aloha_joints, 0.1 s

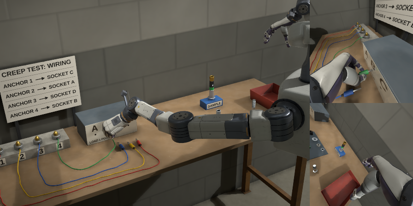R joints 13 85 41 113 92 -107 21, 368 -459 360, 0 0 -100, 100 0 0, 96, tips 15 -12 123, 21 106 124, 4 106 125, -13 107 122, -28 104 102. L joints 80 23 -87 45 42 -59 112, 830 295 57, 45 -21 -87, -41 -91 0, 1, tips 15 -35 124, 16 -58 126, 6 -45 63, -10 -43 57, -22 -42 51. Torso joints 655. Base. Camera -372 1426 1022, 57 -69 -45, -79 -62 -4
[1.394, 0.409, -1.511, 0.779, 0.725, -1.035, 1.952, 0.02, 0.015, -0.035, 0.124, 0.016, -0.058, 0.126, 0.006, -0.045, 0.063, -0.010, -0.043, 0.057, -0.022, -0.042, 0.051, 0.232, 1.482, 0.710, 1.978, 1.613, -1.873, 0.365, 1.00, 0.015, -0.012, 0.123, 0.021, 0.106, 0.124, 0.004, 0.106, 0.125, -0.013, 0.107, 0.122, -0.028, 0.104, 0.102, 0.655, 0.000, 0.000, 0.000]

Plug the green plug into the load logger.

[1.394, 0.400, -1.511, 0.768, 0.726, -1.031, 1.949, 0.00, 0.021, -0.071, 0.106, 0.023, -0.022, 0.105, 0.006, -0.045, 0.063, -0.010, -0.044, 0.055, -0.021, -0.041, 0.052, 0.231, 1.482, 0.709, 1.976, 1.612, -1.872, 0.364, 1.00, 0.015, -0.012, 0.123, 0.021, 0.106, 0.124, 0.004, 0.106, 0.125, -0.013, 0.107, 0.122, -0.028, 0.104, 0.102, 0.655, 0.000, 0.000, 0.000]
